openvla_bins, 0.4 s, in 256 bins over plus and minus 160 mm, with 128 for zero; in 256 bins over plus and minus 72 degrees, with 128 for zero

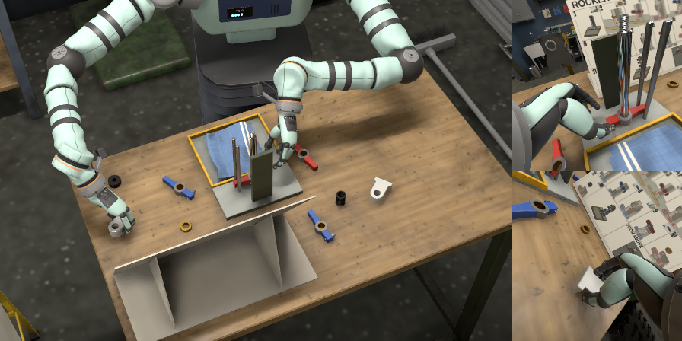R -317 122 1843, 1 61 79, 79 48 -38, 27, tips 13 20 105, 18 59 106, 3 59 105. L 38 -29 1880, -47 71 52, -45 -70 56, 20, tips 13 -17 104, 12 -63 105, 5 -36 62. Base. Camera 1549, -1 -61 -79

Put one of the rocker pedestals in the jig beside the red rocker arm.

128 123 122 128 128 128 38 128 128 128 128 128 128 128 128 128 128 128 128 128 128 128 64 128 128 128 128 128 128 128 128 128 128 128 128
